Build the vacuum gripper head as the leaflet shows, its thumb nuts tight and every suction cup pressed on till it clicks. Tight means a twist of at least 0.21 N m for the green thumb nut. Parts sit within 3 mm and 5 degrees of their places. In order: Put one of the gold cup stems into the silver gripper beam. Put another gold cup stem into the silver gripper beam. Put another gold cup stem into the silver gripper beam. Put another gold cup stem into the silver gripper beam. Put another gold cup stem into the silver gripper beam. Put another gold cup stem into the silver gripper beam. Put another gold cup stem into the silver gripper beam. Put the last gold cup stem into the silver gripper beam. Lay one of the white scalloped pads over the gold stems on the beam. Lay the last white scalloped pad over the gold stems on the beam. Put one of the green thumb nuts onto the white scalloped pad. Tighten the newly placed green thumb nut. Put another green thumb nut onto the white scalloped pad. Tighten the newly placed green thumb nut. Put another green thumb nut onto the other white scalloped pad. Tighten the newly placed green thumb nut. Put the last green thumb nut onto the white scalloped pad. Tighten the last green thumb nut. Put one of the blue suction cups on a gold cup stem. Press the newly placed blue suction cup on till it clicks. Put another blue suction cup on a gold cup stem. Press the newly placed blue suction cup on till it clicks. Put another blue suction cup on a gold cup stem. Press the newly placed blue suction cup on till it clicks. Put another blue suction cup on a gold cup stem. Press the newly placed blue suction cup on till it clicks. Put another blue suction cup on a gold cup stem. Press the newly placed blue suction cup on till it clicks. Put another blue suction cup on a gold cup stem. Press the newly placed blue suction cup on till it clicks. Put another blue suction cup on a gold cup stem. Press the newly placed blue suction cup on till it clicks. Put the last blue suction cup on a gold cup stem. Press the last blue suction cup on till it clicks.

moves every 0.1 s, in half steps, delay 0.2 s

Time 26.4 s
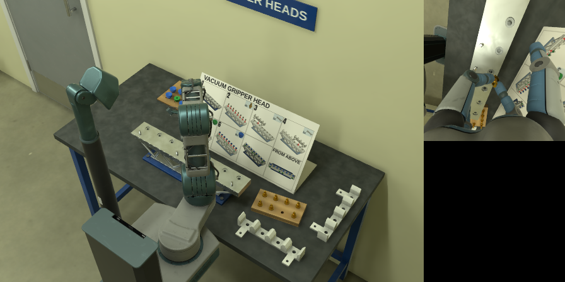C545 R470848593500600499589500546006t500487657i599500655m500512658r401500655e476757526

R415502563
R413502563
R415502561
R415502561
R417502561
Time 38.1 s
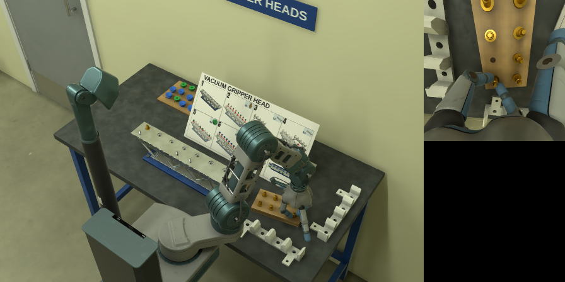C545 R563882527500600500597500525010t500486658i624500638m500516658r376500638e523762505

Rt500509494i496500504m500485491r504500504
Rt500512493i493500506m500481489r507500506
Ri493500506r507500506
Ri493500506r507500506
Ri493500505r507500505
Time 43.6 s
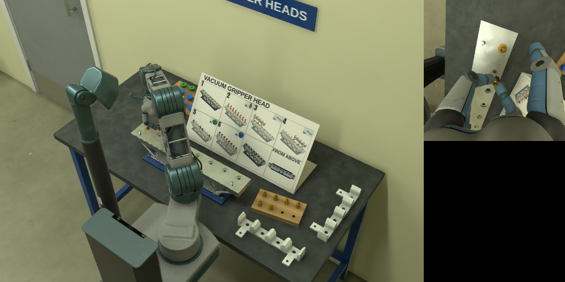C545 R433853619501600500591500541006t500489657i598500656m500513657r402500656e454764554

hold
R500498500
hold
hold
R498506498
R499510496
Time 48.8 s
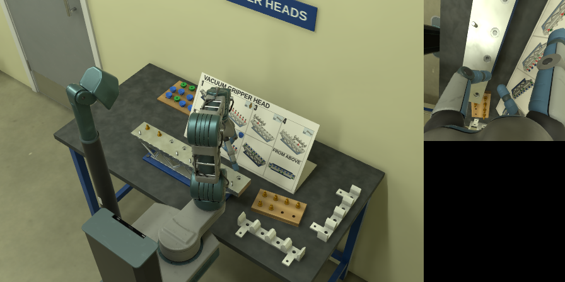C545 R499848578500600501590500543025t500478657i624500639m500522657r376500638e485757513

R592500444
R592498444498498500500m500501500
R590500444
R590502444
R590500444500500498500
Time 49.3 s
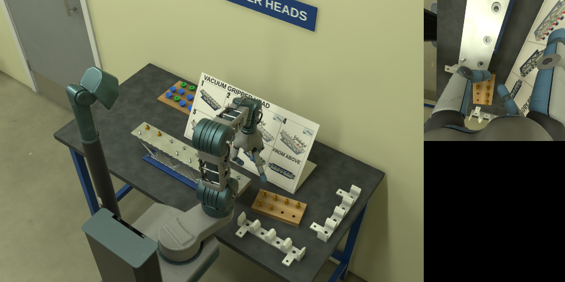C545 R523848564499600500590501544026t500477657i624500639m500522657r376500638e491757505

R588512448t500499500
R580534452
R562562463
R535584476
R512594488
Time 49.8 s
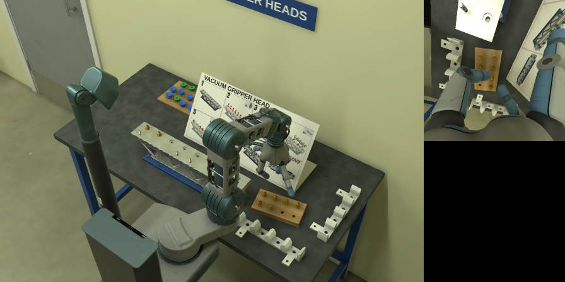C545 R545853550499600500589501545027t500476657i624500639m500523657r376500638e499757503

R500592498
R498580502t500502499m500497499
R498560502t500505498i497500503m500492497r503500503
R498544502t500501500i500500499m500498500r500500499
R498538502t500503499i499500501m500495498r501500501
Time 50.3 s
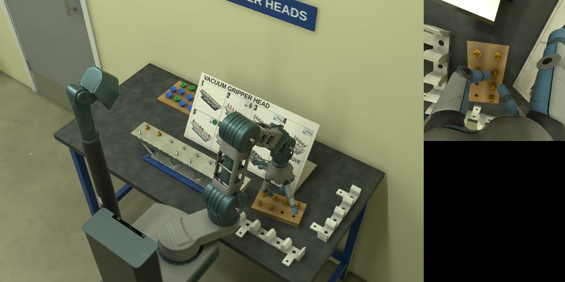C545 R548875548499600500590501544026t500477657i624500639m500522657r376500638e511759512

R500528502t500497501i502500498m500504502r498500498
Rt500499501r499500499
R500502500
hold
Rt500504500m500496500
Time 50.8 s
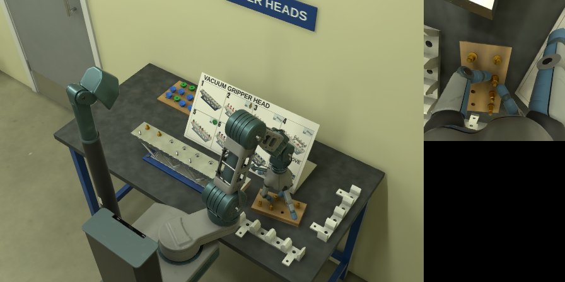C545 R548882548500600500590500544024t500478657i624500638m500521657r376500638e515761517

Rt500505500
Rt500505500m500495500
Rt500505500m500495500
Rt500505500m500496500
Rt500505500m500495500
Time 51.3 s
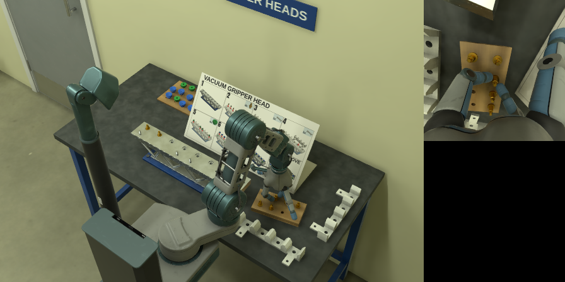C545 R548882548500600500590500544016t500483657i624500638m500517657r376500638e515761517

Rt500505500m500495500
Rt500502499m500497499
Rt500506496i497500502m500490494r503500503
Rt500510493i494500505m500484490r507500506
Rt500511493i493500506m500482489
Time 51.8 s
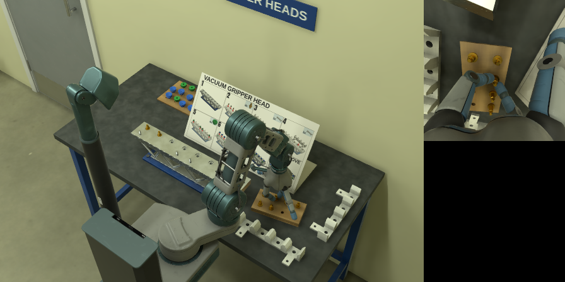C545 R548882548500600500590500544008t500487658i624500638m500514658r376500638e515761517

Rt500511494i493500505r507500505
Ri493500505r507500505
Ri493500505r507500505
Ri493500505r507500505
R500498500i493500505r507500505
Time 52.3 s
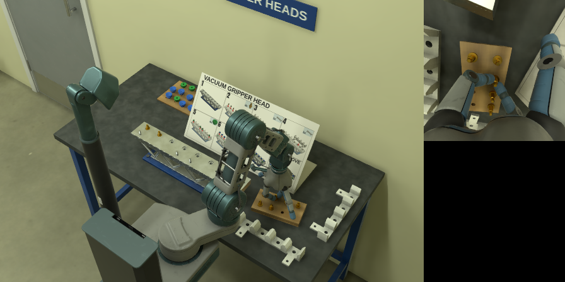C545 R548882548500600500590500544006t500488656i614500646m500513657r386500646e515761517

R500492500i493500504r507500504
R500484500i493500504r507500504
R500480500i492500504r506500503
R500478500i493500504r506500503
R500472500
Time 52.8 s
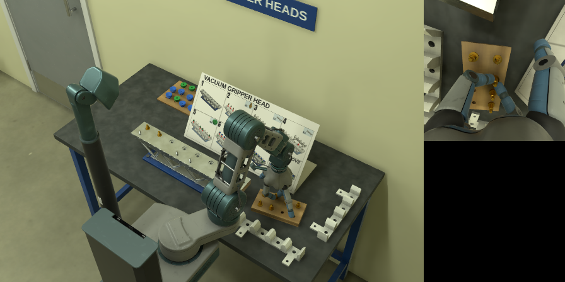C545 R548880548500600500590500544006t500488656i604500652m500513657r396500653e514761516

R500464500i496500502r504500502
R500444500e476490467
R500426500
R500408502
R495402505
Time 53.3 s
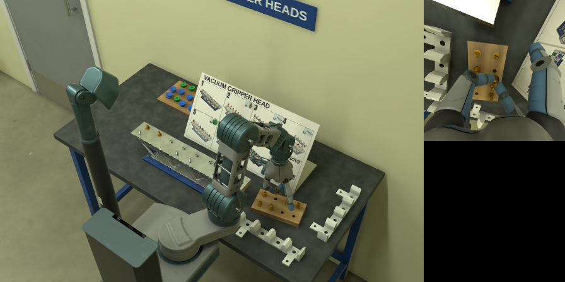C545 R548869548500600500590500545006t500488656i597500656m500513657r402500655e509759511

R475408515
R454424526500498502500
R431454540498496502500
R417480549498494500500
R410494554
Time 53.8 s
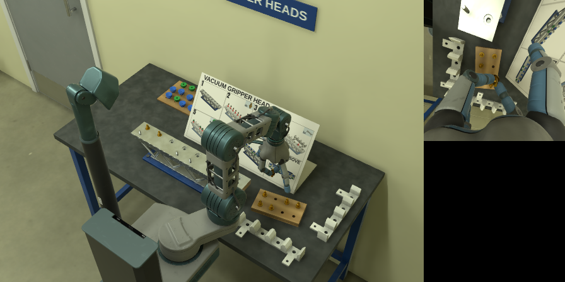C545 R542847552500600501589499545006t500488656i597500656m500513657r402500656e498757501

R408496556500496502500
R408500554500494502500
R410500554
R410500554502496500500
R411500552502494502500
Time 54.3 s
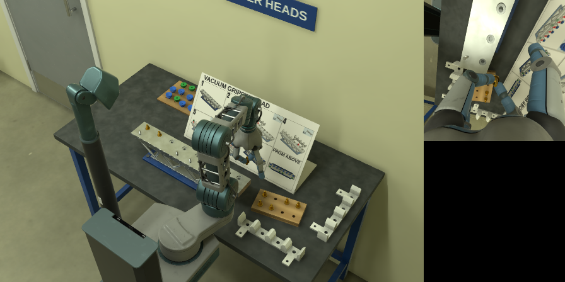C545 R521846565500600500587500549006t500488656i597500656m500513657r402500656e490757504

R409502552500494502500
R411502552e489498537
R410500554500496500500
R411500552502494500500
R411500552502494500500
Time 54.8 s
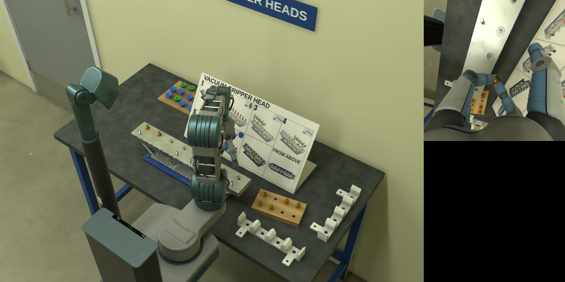C545 R495846580500600499585500552006t500488656i597500656m500513657r402500656e485757512

R411500552502496502500
R410500554500496502500
R410500554500494500500
R410500554
R411500552502496500500
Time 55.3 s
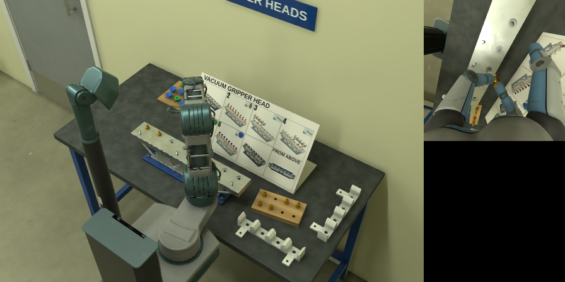C545 R471846594500600499583500556006t500488656i597500656m500513657r402500656e478757525

R415502549502496502500
R424506544502494502500
R447518533
R470532519
R488540508
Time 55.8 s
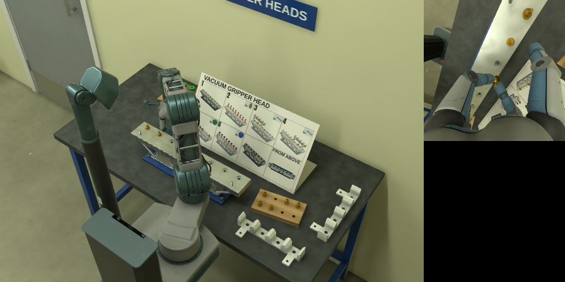C545 R449847607500600499580500559006t500488656i597500656m500513657r402500656e467759540

R498538502
R500524500
hold
hold
hold
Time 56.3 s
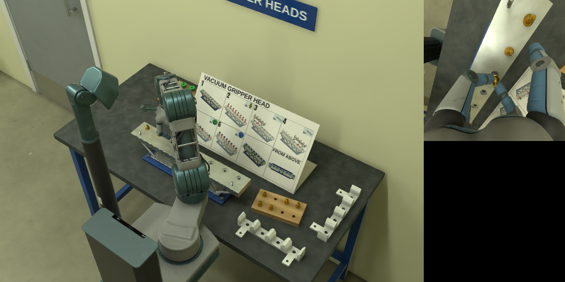C545 R447855609500600500580500559006t500488656i597500656m500513657r402500656e464760545

R500504498
R500510498
R500512500
R500510502
R500508500
R500508498
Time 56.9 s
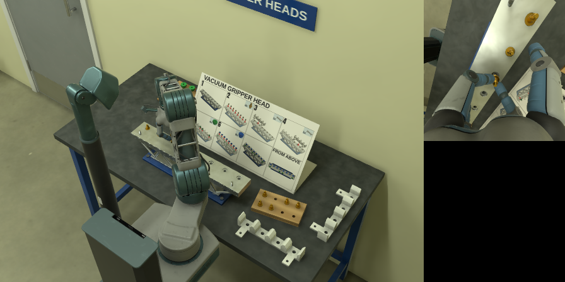C545 R447857608500600500580500559006t500488656i597500656m500513657r402500656e464761546

R500508500
R500510500
R500512500
R500512500t500510495m500482489r501500500
R500508500
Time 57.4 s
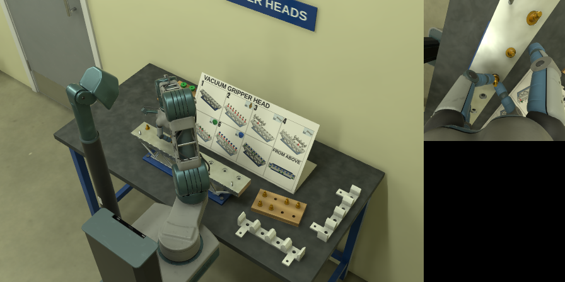C545 R447859608500600500580500559006t500488656i597500656m500513657r402500656e464761547

hold
hold
hold
Rt500505498m500491496
Rt500501500m500501500
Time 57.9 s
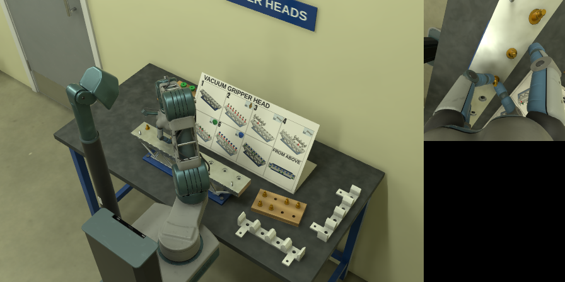C545 R447861608500600500580500559006t500488657i597500656m500512656r403500656e464761547

Rt500498500m500502500
Rt500496500m500504500
Rt500493500i508500496m500505500r492500496
Rt500494500i515500492m500506500r486500492
Ri515500491r481500489
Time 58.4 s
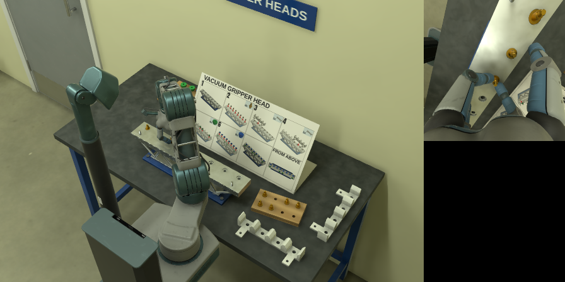C545 R447861608500600500580500559011t500485657i597500656m500515657r403500656e464761547

Ri514500491r483500489
Ri514500490
Rr491500493
Ri508500494r494500495
hold
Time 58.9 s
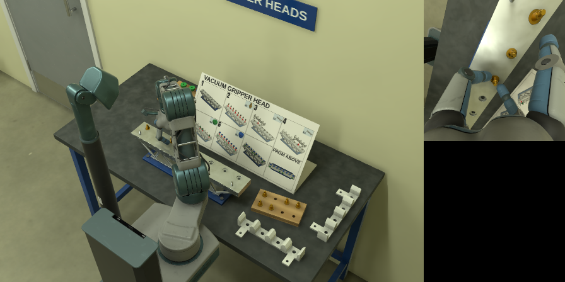C545 R447861608500600500580500559022t500479657i614500646m500521657r384500645e464761547

Rr498500498
R500496500
R500482500i501500499
R500462498
R503446496
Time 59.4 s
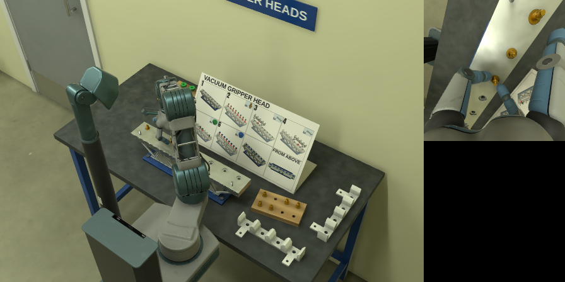C545 R447861608500600500580500559023t500479657i623500639m500521657r376500639e464761547

R509438494
R537456475500502500500
R566478454498504500500
R585492441498506500500
R587498439500506500500t500499500
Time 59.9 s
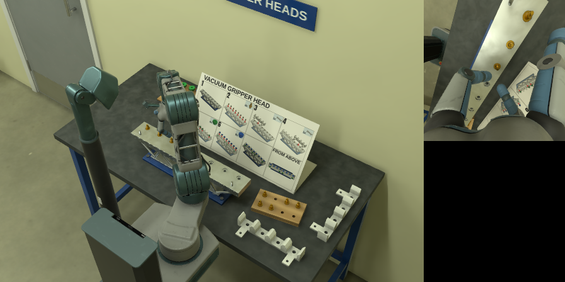C545 R451848605500600501581500559023t500479657i624500638m500521657r376500638e467759540

R584500437500506500500
R584498437498504500500
R584498437498504500500
R583500439498506498500m500501500e534500439
R584500437498506498500
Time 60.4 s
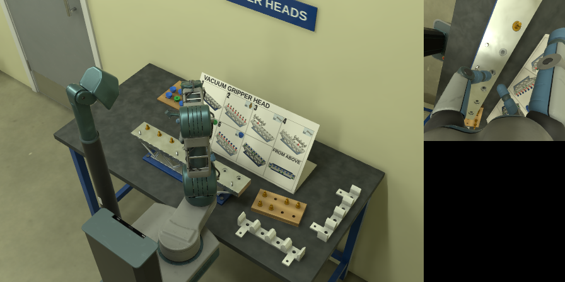C545 R474848589499600501583500555023t500478657i624500638m500521657r376500638e478757523

R584500437498506500500
R584500437498506500500
R583500439498506500500t500499500m500501500
R585500437498506500500
R585502437500506500500
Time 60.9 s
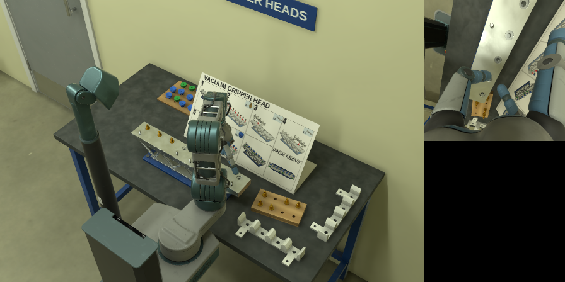C545 R496848572500600500586500551024t500478657i624500638m500522657r376500638e485757506

R584500437
R584500437498506498500
R584500437498506498500
R583502439498506500500
R585502437500506500500
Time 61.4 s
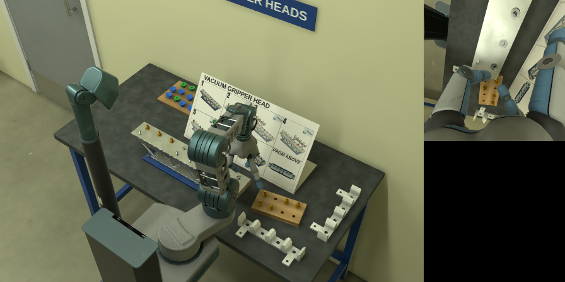C545 R518848555500600500589500546026t500477657i624500638m500523657r376500638e487758495

R583508439500506500500t500499500m500501500
R576526445498506498500
R564550455498504498500
R541576469
R521592484500502498500
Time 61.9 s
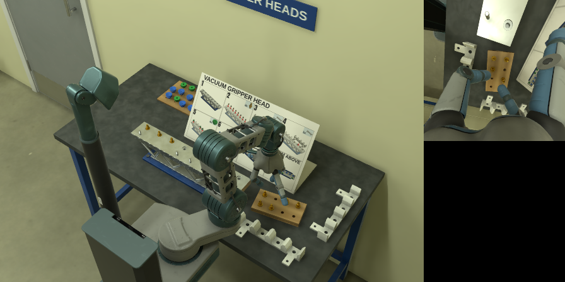C545 R539852540499600500591501542028t500477657i624500638m500523657r376500638e492757493

R507594495
R502586500
R500568500t500503499i499500501m500495498r501500501
R498552502t500499500i500500499m500501500r500500499
R498540502t500503499i499500501m500495498r501500500
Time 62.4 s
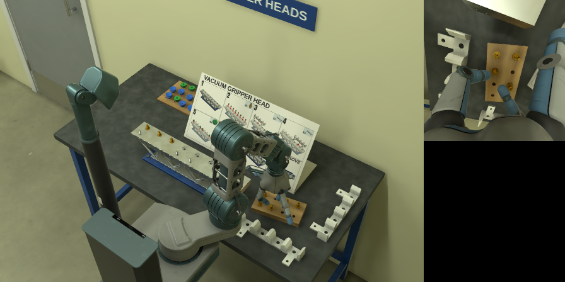C545 R543874537499600500591501541028t500477657i624500638m500523657r376500638e505757502

R498532502t500506497i496500504m500491496r504500503
R498518500t500511495i493500506m500484493r506500505
R498506500m500487494r506500505
Rt500496503i503500497m500505503r497500498
Rt500497502i500500499m500504502r500500501
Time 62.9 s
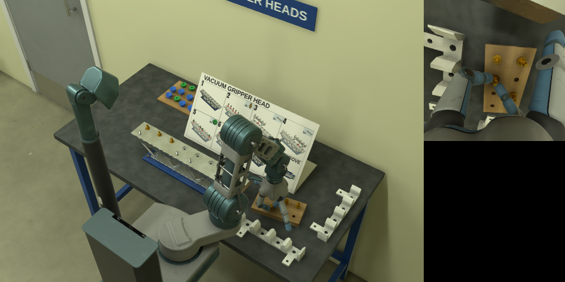C545 R543882537500600500591500541008t500485653i619500642m500512652r381500642e511759509

Rt500501500i495500504m500499500r504500504
Rt500508496i493500505m500489495
Ri493500505r507500505
Rt500495503i509500493m500507504r492500493
Rt500498501i508500494m500502501r493500494
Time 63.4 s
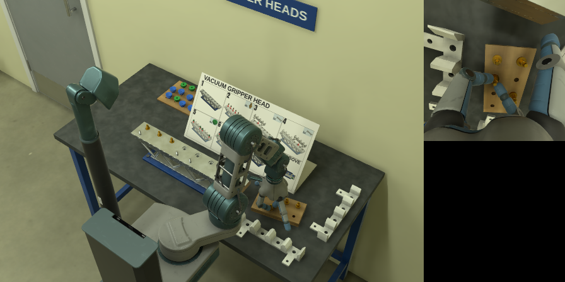C545 R543882537500600500591500541007t500485654i614500646m500511653r384500645e511759509

Rt500503498i501500500m500495497r499500499
Rt500509496i493500505m500487494r506500505
Ri493500505
Rt500506498i493500505m500491496r507500505
Rt500506497i493500505m500491495r506500504
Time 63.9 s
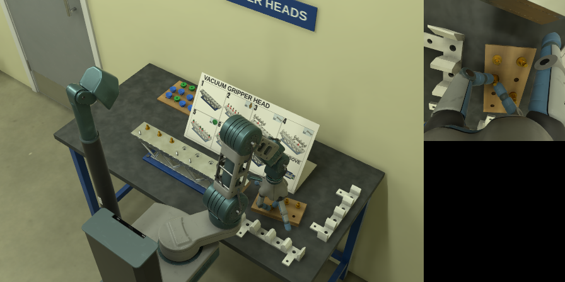C545 R543882537500600500591500541007t500485654i615500645m500511653r384500645e511759509

Rt500507497i493500505m500490495
Ri493500505r507500504
Ri494500503r507500504
Ri497500502r507500504
Ri499500500m500489494r507500504
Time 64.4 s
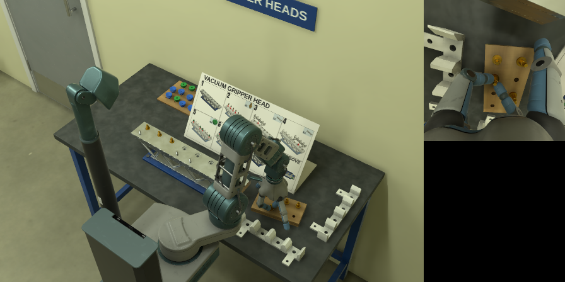C545 R543882537500600500591500541006t500486655i606500652m500511654r392500651e511759509

Ri498500501r506500503
R500492500
R500484500i497500501r503500501
R500480500
R500478500i497500501
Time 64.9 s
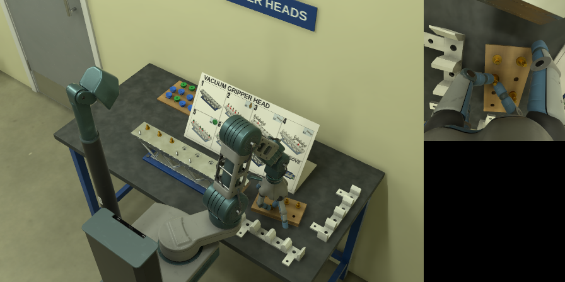C545 R543881537500600500591500541006t500486655i602500654m500511654r401500655e511759508

R500474500i496500502r501500500
R500466500e483496474
R500448500
R500430500
R500414500
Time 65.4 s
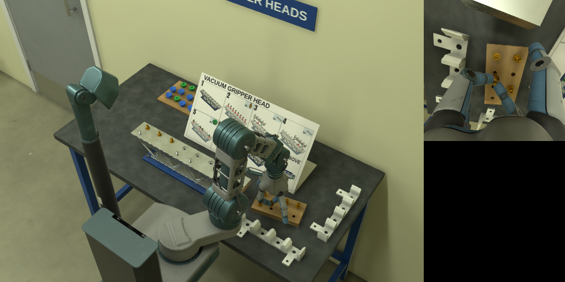C545 R543874537500600500591500541006t500486655i597500656m500511654r403500656e506757504

R495406503
R481406513
R462418527500498502500
R440446545498496502500
R426476557498496502500
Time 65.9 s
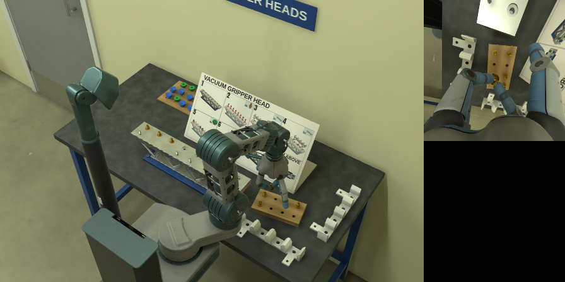C545 R541851538501600501591499541006t500486655i597500656m500511654r403500656e494757492

R419494562500496502500
R417500559500496502500
R417500559500496500500
R417500561500496500500
R417500561500494502500
